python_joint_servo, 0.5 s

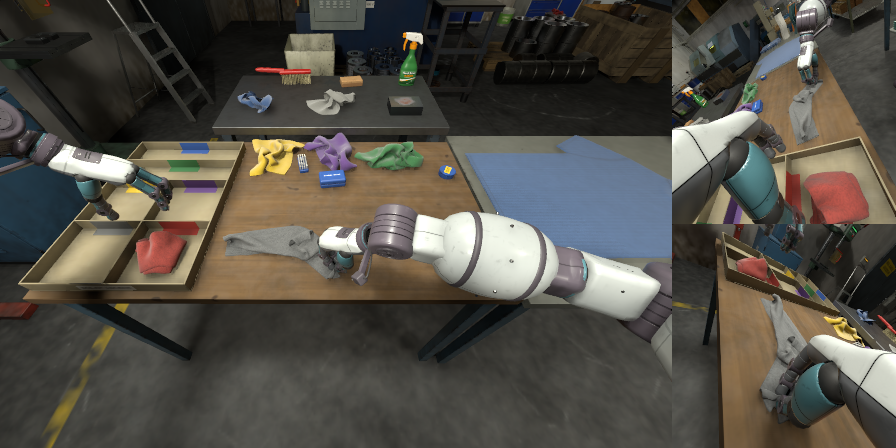R joints 75 45 -75 126 41 -61 30, 548 -2 820, 1 0 -100, 64 77 0, 0, tips 22 53 151, 30 70 153, 6 68 152. L joints 99 81 -80 97 120 -65 -63, 624 478 962, -1 0 -100, -34 94 0, 92, tips 21 -2 153, 30 -114 155, 6 -114 154. Torso joints 456. Base. Head 0 50. Camera 205 0 1408, 64 0 -77, 0 -100 0
right.servo_j([1.312, 0.785, -1.307, 2.191, 0.722, -1.060, 0.516])
right.gripper.move(0.000)
right.move_thumb(0.022, 0.053, 0.151)
right.move_index(0.030, 0.070, 0.153)
right.move_middle(0.006, 0.068, 0.152)
left.servo_j([1.730, 1.415, -1.399, 1.689, 2.088, -1.128, -1.106])
left.gripper.move(0.092)
left.move_thumb(0.021, -0.002, 0.153)
left.move_index(0.030, -0.114, 0.155)
left.move_middle(0.006, -0.114, 0.154)
torso.move(0.456)
base.move(0.000, 0.000, 0.000)
head.move(0.001, 0.879)

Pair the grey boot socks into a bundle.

right.servo_j([1.343, 0.776, -1.286, 2.208, 0.760, -1.099, 0.520])
right.move_thumb(0.024, 0.072, 0.143)
right.move_index(0.029, 0.055, 0.147)
right.move_middle(0.007, 0.063, 0.150)
left.move_thumb(0.021, -0.001, 0.153)
head.move(-0.001, 0.878)
